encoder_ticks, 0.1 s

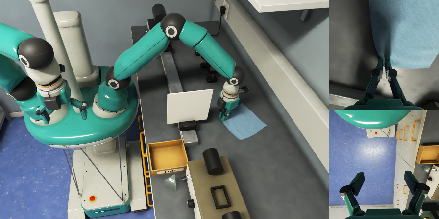R joints -49 27 78 -13 90 51, 367 51 269, 0 0 -100, 0 100 0, 96. L joints 66 18 93 -10 51 -130, 229 635 16, 0 0 -100, 93 36 0, 5. Torso joints 535. Camera 872 263 823, -66 11 -74, 16 99 1
1492,2354,2940,1900,3073,2624,96,2800,2251,3107,1934,2629,569,5,535

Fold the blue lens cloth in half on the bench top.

1491,2356,2937,1900,3075,2624,96,2799,2256,3103,1934,2629,571,7,535
